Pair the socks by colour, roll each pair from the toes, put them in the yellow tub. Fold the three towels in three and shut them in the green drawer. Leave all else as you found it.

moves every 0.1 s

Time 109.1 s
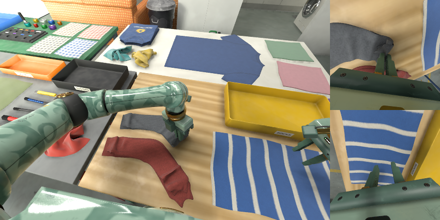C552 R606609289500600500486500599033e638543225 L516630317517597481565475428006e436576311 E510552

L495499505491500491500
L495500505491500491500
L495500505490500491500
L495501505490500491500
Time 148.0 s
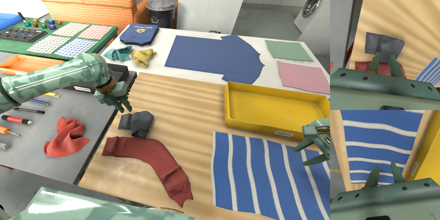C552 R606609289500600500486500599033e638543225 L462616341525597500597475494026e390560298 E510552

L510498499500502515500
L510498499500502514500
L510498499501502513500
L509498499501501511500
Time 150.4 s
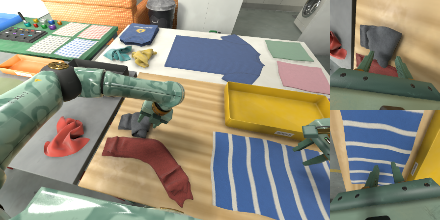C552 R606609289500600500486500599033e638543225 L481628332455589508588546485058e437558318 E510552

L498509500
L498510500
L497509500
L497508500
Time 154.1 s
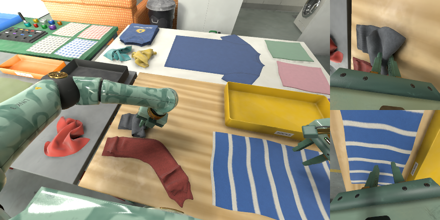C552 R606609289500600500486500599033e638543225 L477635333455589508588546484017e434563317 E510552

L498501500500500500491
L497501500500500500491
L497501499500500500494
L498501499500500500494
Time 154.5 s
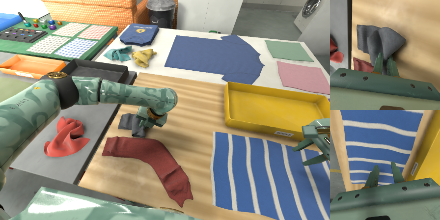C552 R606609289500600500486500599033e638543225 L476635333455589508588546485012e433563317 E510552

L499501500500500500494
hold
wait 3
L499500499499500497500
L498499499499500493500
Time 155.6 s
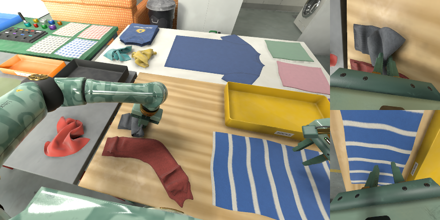C552 R606609289500600500486500599033e638543225 L476634333472596505594528483011e422564314 E510552

L497496501498500487500
L497495501498500487500
L497495501498500486500
L496495501498500485500
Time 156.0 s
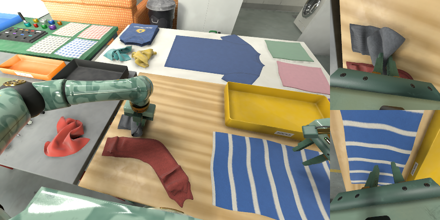C552 R606609289500600500486500599033e638543225 L474632334492600502598509482011e411565310 E510552

L495495501497500485500
L495495501497500485500
L495497501498500485500
L495498501498500485500
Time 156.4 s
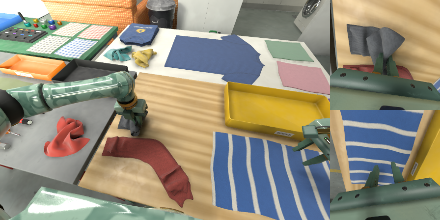C552 R606609289500600500486500599033e638543225 L472630335514599498597485482011e400566303 E510552

L495498501497500485500
L495498501497500485500
L495498502498500485500
L494498502498500485500
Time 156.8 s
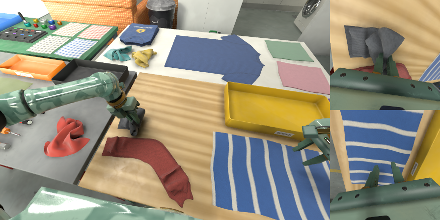C552 R606609289500600500486500599033e638543225 L470629335536593494592464483011e392567297 E510552

L494498501498500486500
L495498501498500487500
L495500501498500487500
L495501501498499487500
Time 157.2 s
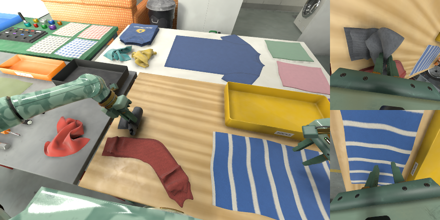C552 R606609289500600500486500599033e638543225 L468629336554584491582445485011e387568291 E510552

L495502502498499487500
L495503502498500488500
L496503501498500491500
L498503500499500494500
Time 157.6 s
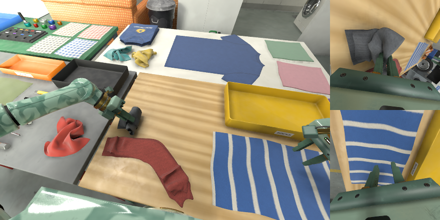C552 R606609289500600500486500599033e638543225 L466630337566574489573433487011e386571288 E510552

hold
hold
hold
hold
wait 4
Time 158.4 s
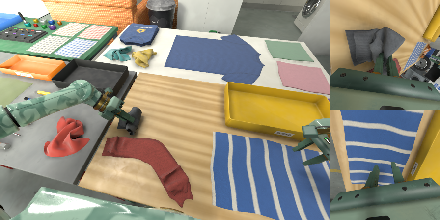C552 R606609289500600500486500599033e638543225 L466630337569572488570430487011e386571287 E510552

L500500500500500499500
hold
hold
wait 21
L498500500
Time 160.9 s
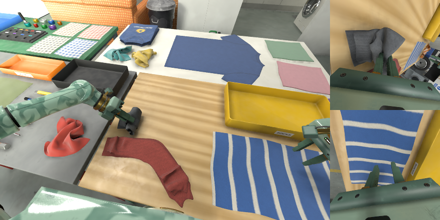C552 R606609289500600500486500599033e638543225 L466631337569571488570430487011e386572287 E510552

L497501500
L496502501
L495502502500500499500
L495503501
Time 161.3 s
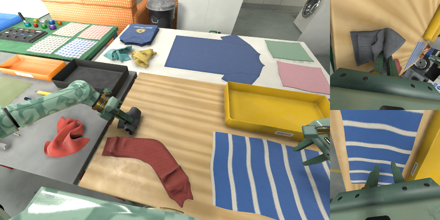C552 R606609289500600500486500599033e638543225 L464631338570571488569429487011e386572287 E510552

L496503501499500499500
L496502501
L497501501500500499500
L498501500
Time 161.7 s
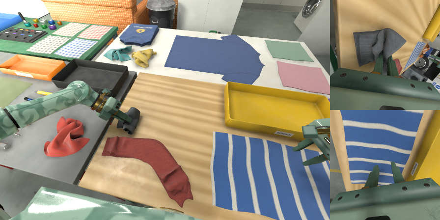C552 R606609289500600500486500599033e638543225 L462632338571570488569428488011e386572287 E510552

hold
hold
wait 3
L504496499500500500523
L507493498
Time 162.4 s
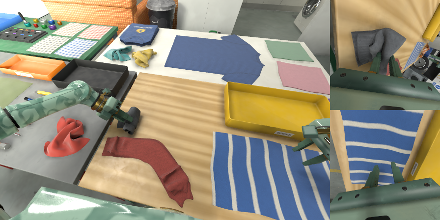C552 R606609289500600500486500599033e638543225 L463631338571570488569428488033e386572287 E510552

L505495499
hold
hold
hold
L501499499
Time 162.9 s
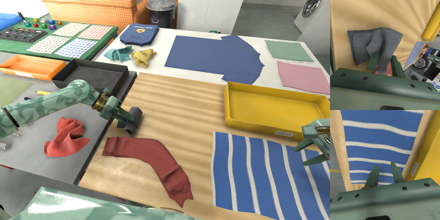C552 R606609289500600500486500599033e638543225 L464630338571570488569428488034e386572287 E510552

hold
L500500500
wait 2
L493497501
L486494502
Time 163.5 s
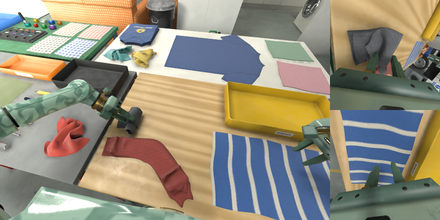C552 R606609289500600500486500599033e638543225 L463630338571570488569428488034e385571287 E510552

L483492502
L484490502
L490487502500500501500
L496486501501500504500
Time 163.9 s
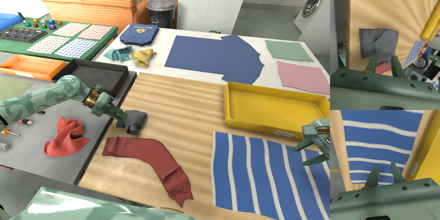C552 R606609289500600500486500599033e638543225 L457626339570570488569429488034e382568285 E510552

L499485500502500510500
L502484499502500514500
L503486499502500517500
L503489499503500518500
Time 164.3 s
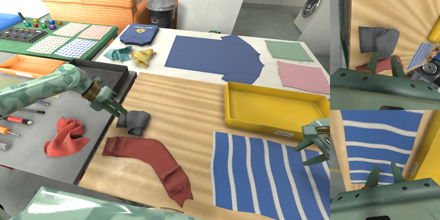C552 R606609289500600500486500599033e638543225 L457619339555583491582444486034e382562288 E510552

L504492499503500516500
L506494499502500515500
L508495498502500516500
L508496498502500516500
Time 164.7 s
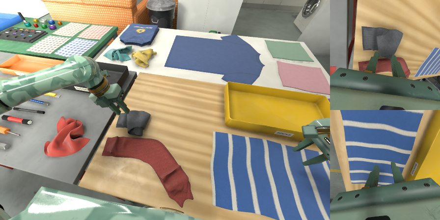C552 R606609289500600500486500599033e638543225 L460617338533594494593466484034e386560294 E510552

L509496498503500516500
L510496497503500515500
L511496497502500515500
L510497498502500514500
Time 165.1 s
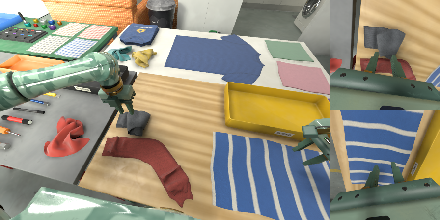C552 R606609289500600500486500599033e638543225 L464615337510599499598490483034e395558303 E510552

L509497498502500512500
L508497498502501510500
L506498498501501508500
L505499498501500506500
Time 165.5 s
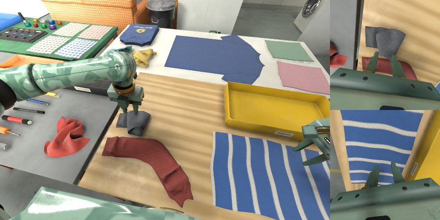C552 R606609289500600500486500599033e638543225 L467614337495600502598505482034e403556309 E510552

hold
L501499499500500501500
hold
L500500500
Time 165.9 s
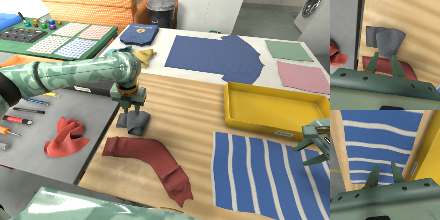C552 R606609289500600500486500599033e638543225 L468614336491600502598509482034e405555310 E510552

L500501500500500500524
L504504499500500504500
L508508499501500509500
L511510499502500512500
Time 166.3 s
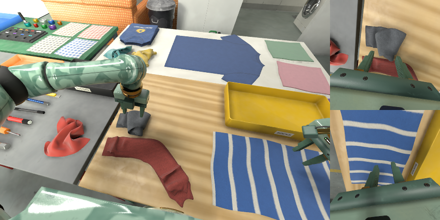C552 R606609289500600500486500599033e638543225 L470616336484599503597516483058e410555313 E510552

L512511499502500513500
L511512499502500513500
L511513499503500513500
L510513499503500512500
